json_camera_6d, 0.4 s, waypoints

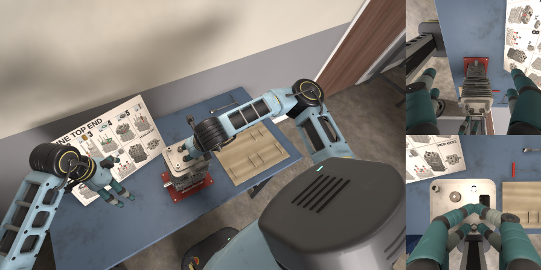R -29 51 724, -22 24 94, 87 -39 30, 0, tips 19 -4 131, 19 7 130, -19 13 130, -19 -11 130. L -252 138 633, 22 39 89, -49 -75 45, 112, tips 19 66 131, 19 -66 131, -19 -66 131, -19 66 131. Base. Camera 923, 6 -54 -84
{"right": {"position": [-0.029, 0.051, 0.724], "rotation": [-0.440, -0.889, 0.125, 0.871, -0.388, 0.302], "gripper": 0.000, "thumb": [0.019, -0.004, 0.131], "index": [0.019, 0.007, 0.130], "middle": [-0.019, 0.013, 0.130], "ring": [-0.019, -0.011, 0.130]}, "left": {"position": [-0.252, 0.138, 0.633], "rotation": [-0.845, 0.533, -0.029, -0.488, -0.749, 0.448], "gripper": 0.112, "thumb": [0.019, 0.066, 0.131], "index": [0.019, -0.066, 0.131], "middle": [-0.019, -0.066, 0.131], "ring": [-0.019, 0.066, 0.131]}, "base": [0.000, 0.000, 0.000]}

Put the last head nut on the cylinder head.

{"right": {"position": [-0.029, 0.052, 0.728], "rotation": [-0.439, -0.890, 0.124, 0.871, -0.387, 0.304], "gripper": 0.000, "thumb": [0.019, 0.004, 0.126], "index": [0.019, -0.004, 0.124], "middle": [-0.019, 0.002, 0.126], "ring": [-0.019, 0.000, 0.126]}, "left": {"position": [-0.252, 0.138, 0.632], "rotation": [-0.845, 0.533, -0.029, -0.488, -0.749, 0.448], "gripper": 0.112, "thumb": [0.019, 0.066, 0.131], "index": [0.019, -0.065, 0.131], "middle": [-0.019, -0.066, 0.131], "ring": [-0.019, 0.066, 0.131]}, "base": [0.000, 0.000, 0.000]}
